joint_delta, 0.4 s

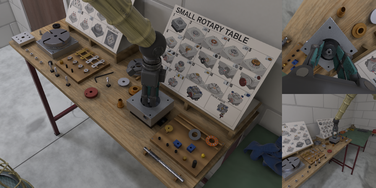R joints 138 18 -19 97 0 -38 38, 711 -540 957, 0 0 -100, 90 43 0, 40. Torso joints 655. Base. Camera 181 -946 1650, 53 45 -71, 65 -76 0

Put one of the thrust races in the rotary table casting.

R500500500500500499500510 B500500500
